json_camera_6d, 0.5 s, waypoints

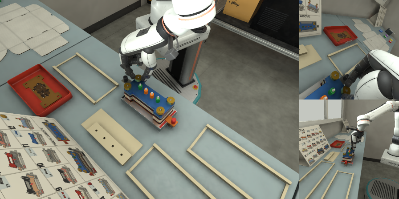R -39 -83 620, -2 58 82, -94 -28 18, 7, tips 19 47 176, 24 87 178, 9 64 89, -14 61 79, -31 59 73. Base. Camera 561, 2 -57 -82
{"arm": {"position": [-0.039, -0.083, 0.620], "rotation": [-0.332, 0.767, -0.548, -0.943, -0.282, 0.177], "gripper": 0.007, "thumb": [0.019, 0.047, 0.176], "index": [0.024, 0.087, 0.178], "middle": [0.009, 0.064, 0.089], "ring": [-0.014, 0.061, 0.079], "little": [-0.031, 0.059, 0.073]}, "base": [0.000, 0.000, 0.000]}

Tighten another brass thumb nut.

{"arm": {"position": [-0.039, -0.083, 0.620], "rotation": [-0.334, 0.767, -0.548, -0.942, -0.284, 0.178], "gripper": 0.019, "thumb": [0.021, 0.039, 0.177], "index": [0.022, 0.096, 0.178], "middle": [0.009, 0.062, 0.096], "ring": [-0.014, 0.059, 0.086], "little": [-0.030, 0.056, 0.077]}, "base": [0.000, 0.000, 0.000]}
